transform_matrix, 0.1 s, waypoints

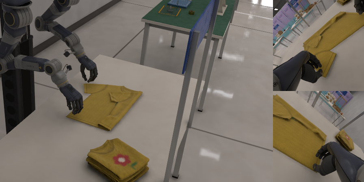R 367 -178 40, -1 0 -100, 100 0 -1, 24, tips 15 27 124, 21 66 125, 4 66 126, -13 65 122, -28 68 109. L 269 123 40, 0 0 -100, -100 0 0, 7, tips 16 -39 121, 21 -59 124, 4 -64 124, -13 -66 122, -28 -68 110. Base. Camera 1145 -1489 1051, -29 82 -50, 91 39 11
right matrix: 0.000 1.000 -0.008 0.367 1.000 0.000 0.000 -0.178 0.000 -0.008 -1.000 0.040; gripper: 0.024; thumb: 0.015 0.027 0.124; index: 0.021 0.066 0.125; middle: 0.004 0.066 0.126; ring: -0.013 0.065 0.122; little: -0.028 0.068 0.109
left matrix: -0.001 -1.000 -0.003 0.269 -1.000 0.001 0.000 0.123 0.000 0.003 -1.000 0.040; gripper: 0.007; thumb: 0.016 -0.039 0.121; index: 0.021 -0.059 0.124; middle: 0.004 -0.064 0.124; ring: -0.013 -0.066 0.122; little: -0.028 -0.068 0.110
base: 0.000 0.000 0.000

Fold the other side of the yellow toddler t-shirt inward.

right matrix: -0.001 1.000 -0.005 0.363 1.000 0.001 0.000 -0.178 0.000 -0.005 -1.000 0.039; gripper: 0.019; thumb: 0.015 0.031 0.123; index: 0.021 0.064 0.125; middle: 0.004 0.064 0.125; ring: -0.013 0.066 0.122
left matrix: 0.003 -1.000 -0.008 0.268 -1.000 -0.003 0.000 0.124 0.000 0.008 -1.000 0.039; gripper: 0.021; thumb: 0.015 -0.029 0.125; index: 0.021 -0.065 0.126; middle: 0.004 -0.065 0.126
